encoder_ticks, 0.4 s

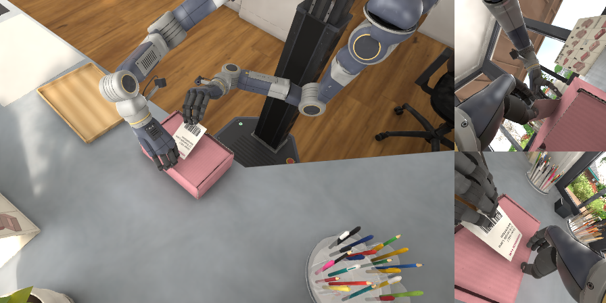R joints 17 62 -53 53 79 -83 -68, 573 -57 842, 0 0 -100, -3 100 0, 36, tips 15 21 124, 21 72 125, 4 72 125, -13 73 122, -28 74 109. L joints -91 15 31 78 -108 -70 69, 455 -72 885, 83 39 -40, -51 25 -82, 13, tips 15 -27 125, 21 -57 125, 4 -55 125, -12 -53 122, -27 -56 109. Torso joints 531. Base. Camera 808 282 1554, -45 -26 -86, -65 75 11
2238,2748,1442,2647,2952,1103,1271,36,15,21,124,21,72,125,4,72,125,-13,73,122,-28,74,109,1018,2223,2403,2930,814,1251,2829,13,15,-27,125,21,-57,125,4,-55,125,-12,-53,122,-27,-56,109,531,0,0,2048

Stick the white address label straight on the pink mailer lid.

2237,2746,1441,2644,2951,1104,1269,36,15,21,124,21,72,125,4,74,126,-13,73,122,-28,74,109,1028,2229,2405,2944,817,1268,2812,6,15,-33,124,21,-51,125,4,-51,125,-12,-49,122,-27,-51,109,531,0,0,2048
